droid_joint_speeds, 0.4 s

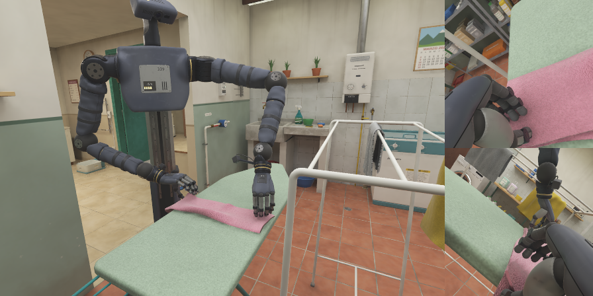R joints -13 21 -59 95 -132 -2 132, 227 98 899, 28 49 -83, 42 72 56, 55, tips 15 11 124, 21 82 125, 4 82 125, -12 83 122, -27 85 109. L joints 72 55 -133 90 159 14 -68, 470 313 906, 0 0 -100, -91 42 0, 16, tips 15 -31 125, 21 -63 126, 4 -62 125, -13 -63 122, -28 -65 109. Torso joints 936. Camera 1171 -4 1323, -94 26 -23, 27 96 -3

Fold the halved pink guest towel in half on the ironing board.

[-0.09, -0.11, 0.18, 0.09, -0.04, 0.22, -0.08, 0.42, 0.000, 0.000, 0.000, 0.000, 0.000, 0.000, 0.000, 0.000, 0.000, 0.000, 0.000, 0.000, 0.000, 0.000, 0.000, -0.04, -0.01, 0.03, -0.04, -0.03, -0.02, 0.02, 0.83, 0.000, 0.000, 0.000, 0.000, 0.000, 0.000, 0.000, 0.000, 0.000, 0.000, 0.000, 0.000, 0.000, 0.000, 0.000, 0.000]
